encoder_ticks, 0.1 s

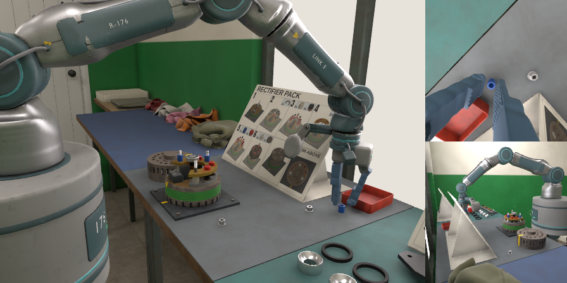R joints -8 65 66 0 49 -45, 722 96 32, 0 0 -100, -80 60 0, 20. Torso joints 255. Camera 328 -632 399, 10 96 -27, 99 -11 0
1957,2787,2795,2045,2608,1538,20,255

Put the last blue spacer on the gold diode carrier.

1956,2790,2793,2045,2607,1538,20,255
